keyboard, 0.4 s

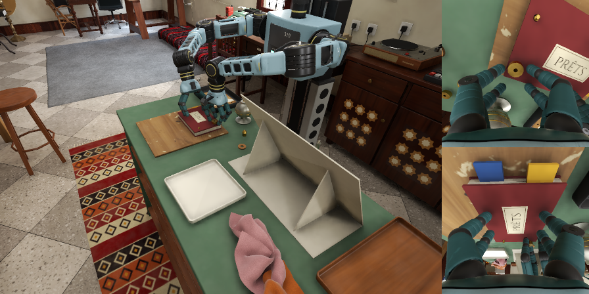R -112 564 971, 20 91 -35, 87 0 49, 74, tips 18 -45 131, 19 45 131, -19 47 132, -19 -46 132. L -16 570 910, 0 100 0, -78 0 63, 33, tips 19 25 131, 19 -24 131, -19 -24 131, -19 24 131. Base. Camera 621, 0 62 78, 100 0 0

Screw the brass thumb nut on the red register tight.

R> z3 L> a15 s1 q51
